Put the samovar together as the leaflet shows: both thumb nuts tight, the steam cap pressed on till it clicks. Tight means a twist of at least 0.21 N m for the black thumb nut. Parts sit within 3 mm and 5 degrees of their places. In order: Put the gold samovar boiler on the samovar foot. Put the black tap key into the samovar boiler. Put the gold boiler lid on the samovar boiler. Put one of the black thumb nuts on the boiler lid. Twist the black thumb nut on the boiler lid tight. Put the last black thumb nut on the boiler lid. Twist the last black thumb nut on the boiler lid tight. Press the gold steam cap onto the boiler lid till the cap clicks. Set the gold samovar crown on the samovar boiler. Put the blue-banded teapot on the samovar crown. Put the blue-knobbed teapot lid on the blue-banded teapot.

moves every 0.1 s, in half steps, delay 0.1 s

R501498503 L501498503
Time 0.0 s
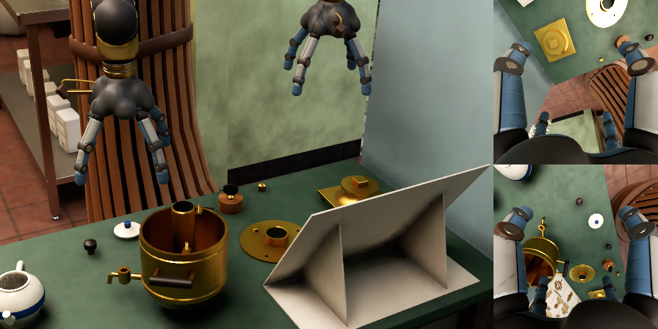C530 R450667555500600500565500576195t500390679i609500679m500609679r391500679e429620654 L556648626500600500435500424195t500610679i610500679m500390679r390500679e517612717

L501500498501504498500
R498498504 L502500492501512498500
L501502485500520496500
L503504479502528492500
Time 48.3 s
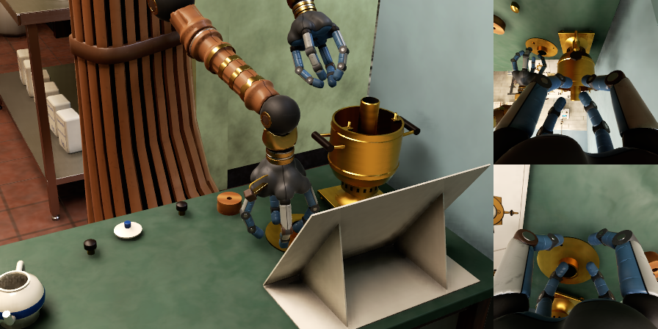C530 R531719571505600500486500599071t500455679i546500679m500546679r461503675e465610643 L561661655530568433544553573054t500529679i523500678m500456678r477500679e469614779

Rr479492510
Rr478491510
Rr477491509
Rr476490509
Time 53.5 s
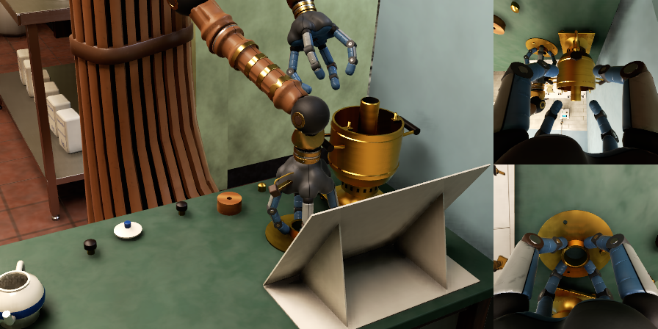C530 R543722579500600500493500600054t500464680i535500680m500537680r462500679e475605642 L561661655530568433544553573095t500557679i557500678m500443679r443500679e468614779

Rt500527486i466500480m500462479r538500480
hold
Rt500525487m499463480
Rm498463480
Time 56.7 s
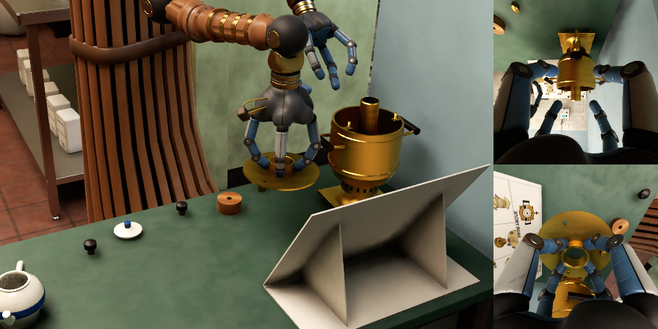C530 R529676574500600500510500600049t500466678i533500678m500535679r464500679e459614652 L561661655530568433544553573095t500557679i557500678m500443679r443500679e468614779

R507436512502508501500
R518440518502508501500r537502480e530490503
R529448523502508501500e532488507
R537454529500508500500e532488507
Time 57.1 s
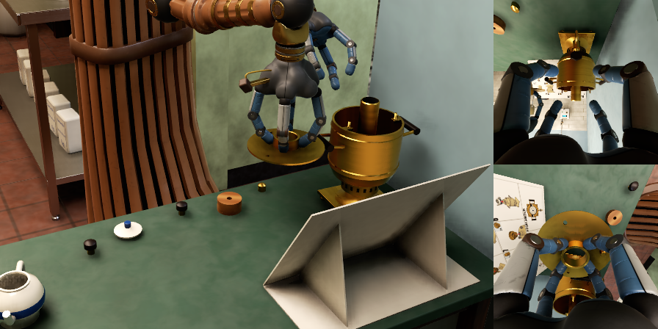C530 R532663577501600500516500599049t500466678i533500678m500535679r464500679e462613652 L560661655530568433544553573095t500557679i557500678m500443679r443500679e468614779

R541454531500508500500
R544454532500508500500
R542456533502508501500
R539458534502508501500
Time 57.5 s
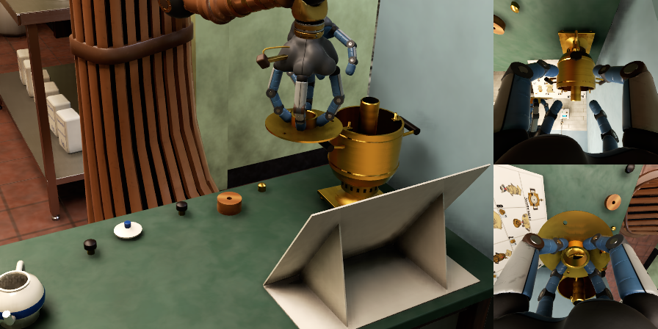C530 R542653584501600500522500597049t500467678i533500678m500535679r464500679e468610654 L561661655530568433544553573095t500557679i557500678m500443679r443500679e468614779

R539460534500508500500
R540466537500508500500
R544476539500506500500
R545484540500504500500
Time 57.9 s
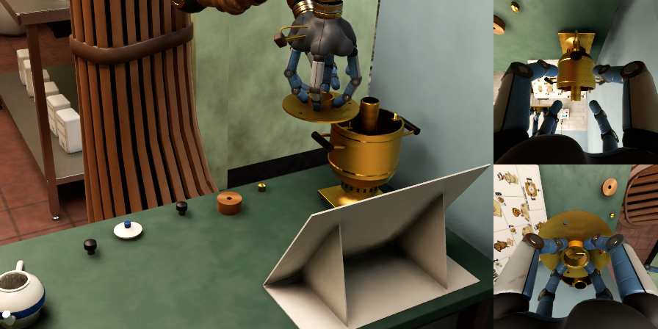C530 R551646591500600500529500596049t500467678i533500678m500535679r464500679e475608656 L561661655530568433544553573095t500557679i557500678m500443679r443500679e468614779

R549492541500504500500e532484516
R552496540e533482518
R551498542501504498500
R552498540501504498500
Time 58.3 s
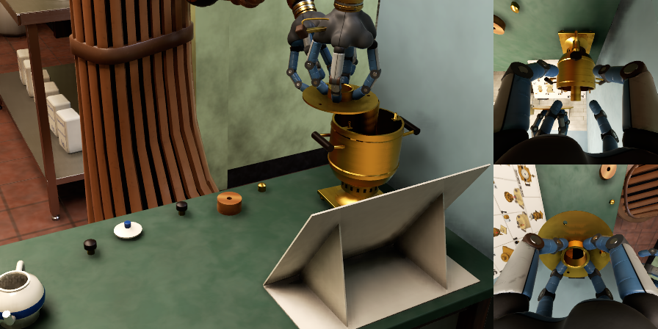C530 R562645600500600500531500595049t500467678i533500678m500535679r464500679e481604659 L561661655530568433544553573095t500557679i557500678m500443679r443500679e468614779

R552498540500504500500
R551498538500504500500
R549500537501504498500t499525487i468500482m496464480r537502479
R545502535499504497500
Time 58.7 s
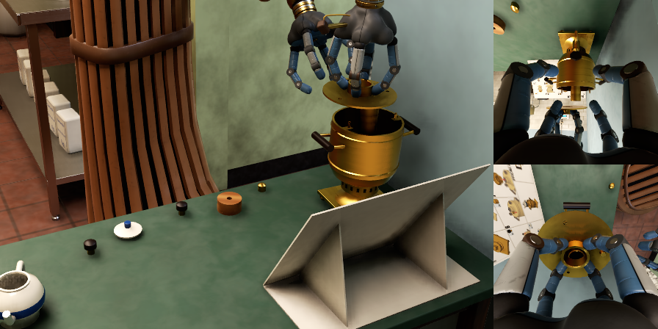C530 R574645608499600501535500594049t500467678i533500678m500535679r464500679e487600661 L561661655530568433544553573095t500557679i557500678m500443679r443500679e468614779

R528508525
R514512513
R502508505
hold
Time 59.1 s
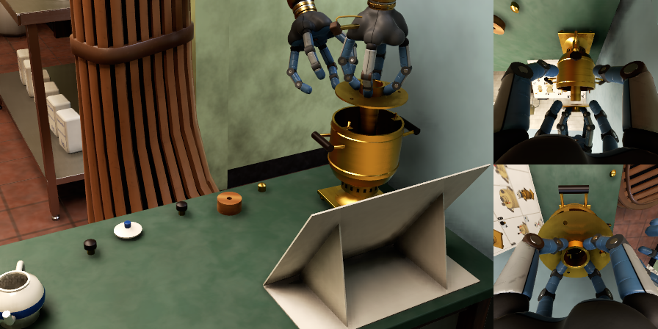C530 R581648613500600500536500593049t500467678i533500678m500535679r464500679e491598663 L561661655530568433544553573095t500557679i557500678m500443679r443500679e468614779

hold
R496498498
hold
R496498498
R496498498
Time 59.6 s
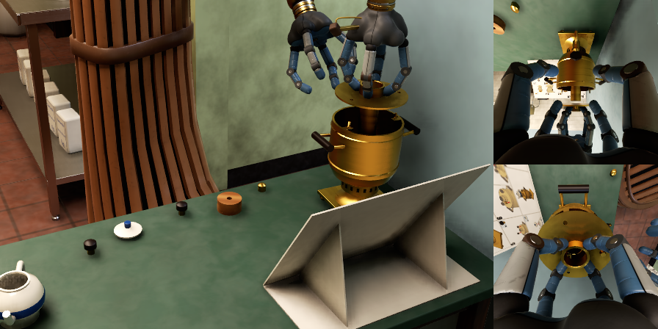C530 R581648613500600500536500593049t500467678i533500678m500535679r464500679e491598663 L561661655530568433544553573095t500557679i557500678m500443679r443500679e468614779

R496498498
Rt499524487i469500483
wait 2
R496500498
R496504498
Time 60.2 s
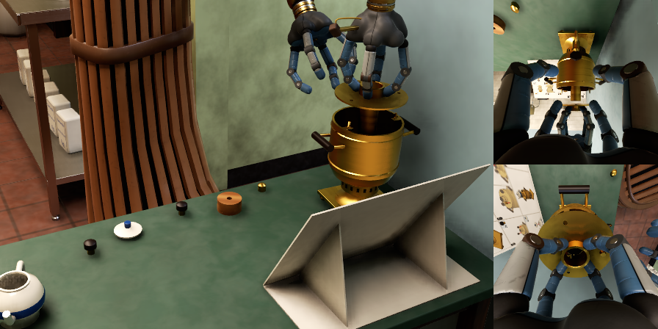C530 R580648613500600500536500593049t500467678i533500678m500535679r464500679e490598662 L561661655530568433544553573095t500557679i557500678m500443679r443500679e468614779

R496504498501500498500
R497504496
R497504496
R498504499
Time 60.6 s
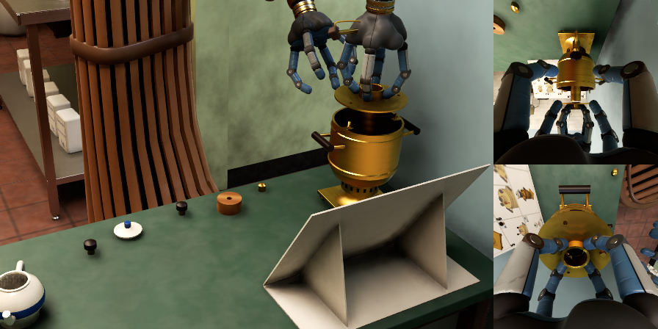C530 R580650612501600500536499593049t500467678i533500678m500535679r464500679e490599662 L561661655530568433544553573095t500557679i557500678m500443679r443500679e468614779

R497504501
R496504503e504498506
R496504503
R497504501
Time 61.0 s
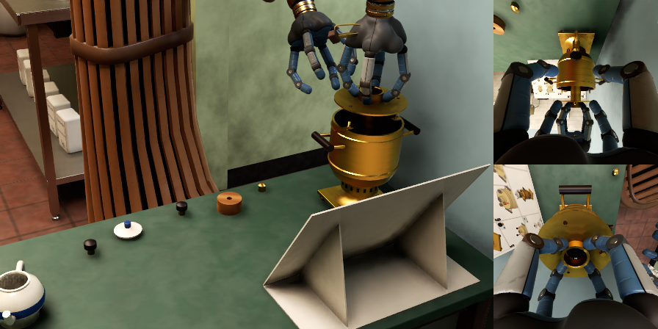C530 R580652612501600501536499593049t500467678i533500678m500535679r464500679e490599663 L561661655530568433544553573095t500557679i557500678m500443679r443500679e468614779

R498506499
R498504499
hold
hold
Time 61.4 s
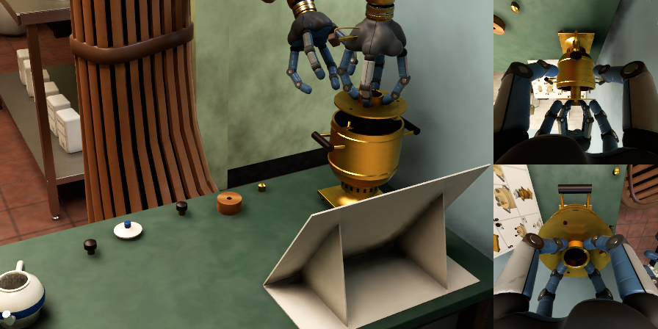C530 R580653612501600501536499593049t500467678i533500678m500535679r464500679e490599663 L561661655530568433544553573095t500557679i557500678m500443679r443500679e468614779

R497498501
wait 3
R497496501
hold
Rt499524488i470500484r537503479
R497496501
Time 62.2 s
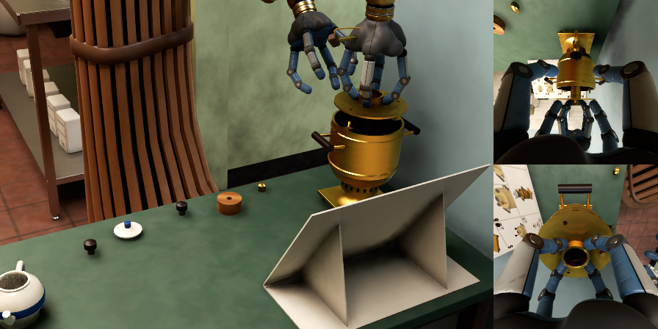C530 R580653612501600500536499593049t500467678i533500678m500535679r464501679e490599663 L561661655530568433544553573095t500557679i557500678m500443679r443500679e468614779

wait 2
R497500501
R496504500
R496510500
R497514501
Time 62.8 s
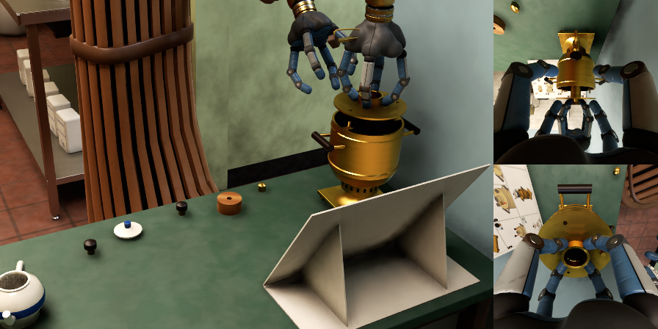C530 R580654612501600500536499593049t500467678i533500678m500535679r464501679e490599663 L561661655530568433544553573095t500557679i557500678m500443679r443500679e468614779

R498514499
R498514499498498499500
R497512501
R497506501
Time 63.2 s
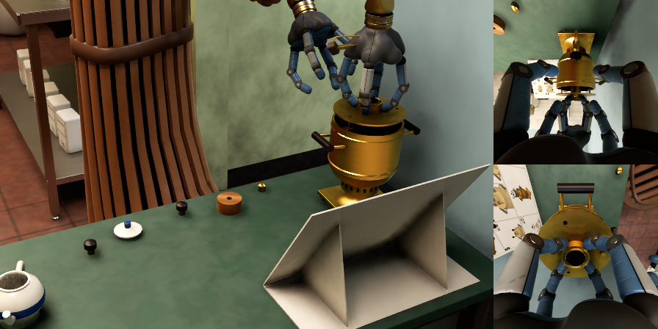C530 R580658612501600500535500594049t500467678i533500678m500535679r464501679e489600662 L561661655530568433544553573095t500557679i557500678m500443679r443500679e468614779

hold
R496498498
Rt499524488i471500484r538502478
Rt499524488
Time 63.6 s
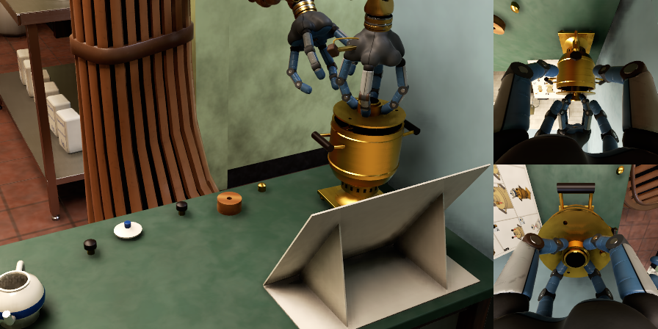C530 R580659612501600500535500594049t500467678i533500678m500535679r464501679e489600662 L561661655530568433544553573095t500557679i557500678m500443679r443500679e468614779

Rt499524488
R499498502t499524488
R499500502t499524488
R499500502503500499500t499524488
R497502501t499524488
R497506501t499524488
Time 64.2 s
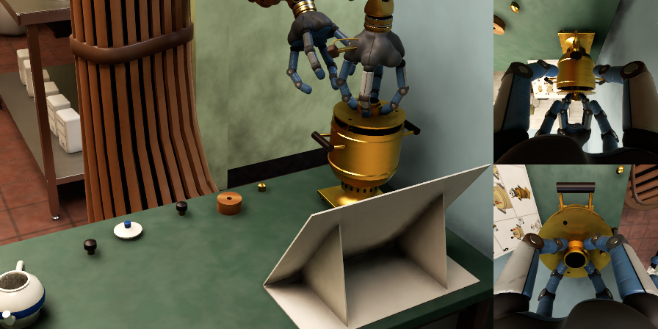C530 R580660612501600500535499594049t500467678i533500678m500535679r464501679e489600662 L561661655530568433544553573095t500557679i557500678m500443679r443500679e468614779

R497508501t499524488
R496508503t499524488
R496510503t499523488
R496510503t499524488
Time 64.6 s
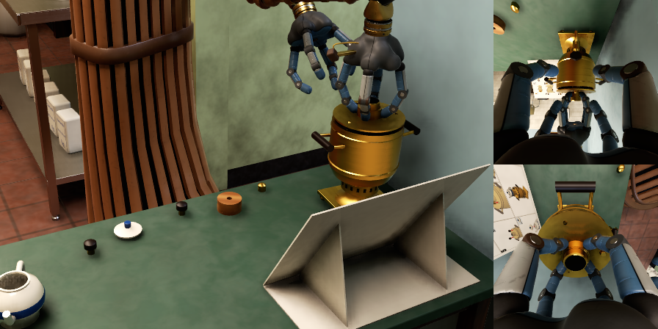C530 R580662612501600501535499594049t500467678i533500678m500535679r464501679e488600662 L561661655530568433544553573095t500557679i557500678m500443679r443500679e468614779

R499508502t499524488
R499504502t499524488
Rt499523488i471500485
Rt499523488
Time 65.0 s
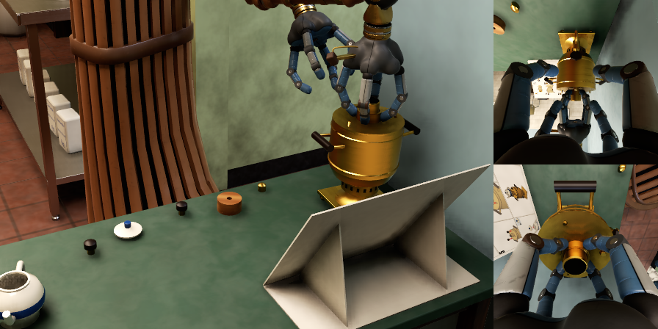C530 R580664612501600501535499594049t500467678i533500678m500535679r464501679e488600662 L561661655530568433544553573095t500557679i557500678m500443679r443500679e468614779

Rt499523488
Rt499518492i478500489m497472486r529502485
R496502503t500506497i492500497m499490496r511501496
R496502503500500500500t500499500i501500500m500501500r499500500
Rt500499500i501500500m500501500r499500500
Rt500499500i501500500m500502500r499500500
R497502501t500498500i502500500m500502500r499500500
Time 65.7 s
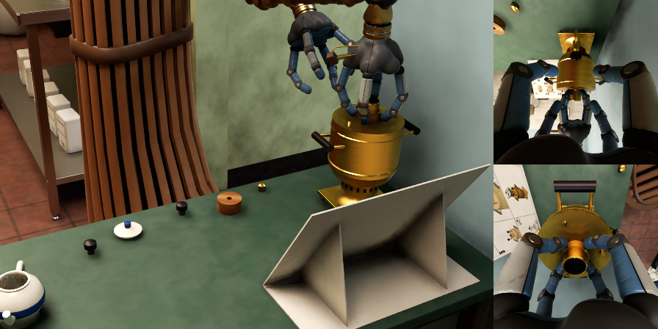C530 R580664612501600500535499594053t500464679i535500678m500537679r461500679e488600662 L561661655530568433544553573095t500557679i557500678m500443679r443500679e468614779

Rt500494500i506500500m500506500r495500500
Rt500488500i513500500m500512500r489500500
Rt500487500i514500500m500512500r488500500
Rt500490501i512500501m500510500r490500500
Rt500494501i508500501m500506500
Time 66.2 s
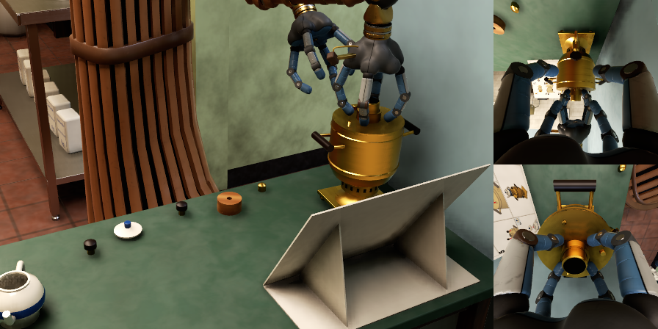C530 R581664612501600500535499594073t500454678i545500678m500546679r453500679e488600662 L561661655530568433544553573095t500557679i557500678m500443679r443500679e468614779

Rt500500499i499500500m500497499r503500499
Rt500511497i484500496m500482495r518500495
Rt500521493i471500490m500469489r531500489
Rt500523491i467500485m500467485r534500485
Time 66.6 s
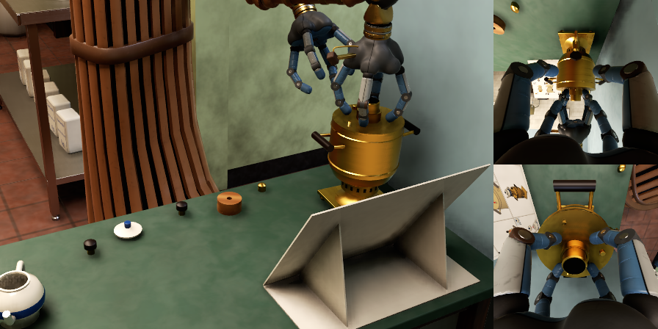C530 R580664612501600500535499594072t500453677i545500677m500545677r454500677e488600662 L561661655530568433544553573095t500557679i557500678m500443679r443500679e468614779

R496496500t500492504i512500505m500513505r489500505
R496478500t500488505i516500506m500517506r485500506
R496458500t500487505i518500506m500519506r484500505
R498450499t500496501i507500501m500507502r494500501
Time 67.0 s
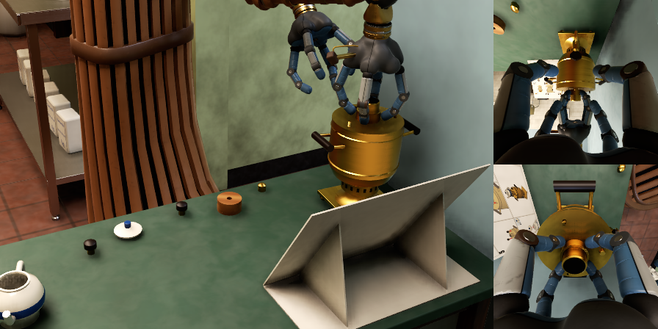C530 R580662612501600500535499594066t500456678i542500678m500542678r457500678e488600662 L561661655530568433544553573095t500557679i557500678m500443679r443500679e468614779

R499452497t500501500i499500500m500499500r501500500
R499452497i497500499r503500499e519486502
R498454499
R499472502t500501499
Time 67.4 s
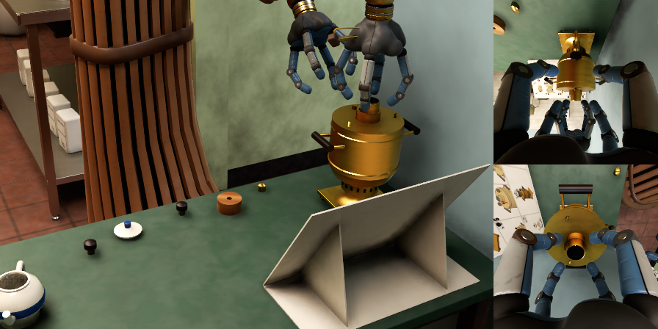C530 R580652612501600500535499594076t500452679i548500679m500548679r452500679e490599662 L561661655530568433544553573095t500557679i557500678m500443679r443500679e468614779

R497490501i499500500
hold
hold
R481502493500502500500t500502501i497500500m500496500r503500500
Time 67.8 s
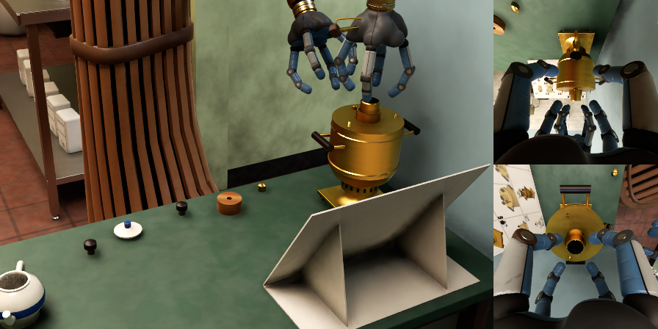C530 R581648612501600500535499594074t500453679i547500679m500547679r453500679e491598663 L561661655530568433544553573095t500557679i557500678m500443679r443500679e468614779

R464504487t500508501i491500500m500490500r509500500
R446506483500502500500t500512500i487500500m500487500r512500500
R434506481500504500500t500505499i495500499m500496499r505500499
R426510478t500508497i489500496m500488496r511500496
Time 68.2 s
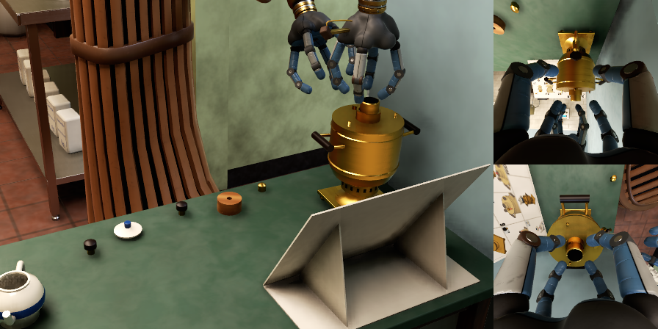C530 R574649610501600500536499593058t500461679i539500679m500539680r460500679e486602662 L561661655530568433544553573095t500557679i557500678m500443679r443500679e468614779

R427512476501504503500t500502500i497500500m500496500r502500500
R429512477501504503500t500503501i498500501r502500501
R429510477500504500500t500501500i498500500m500498499r501500500e458522500
R429510477500504500500t500512495i483500493m500482492r517500493
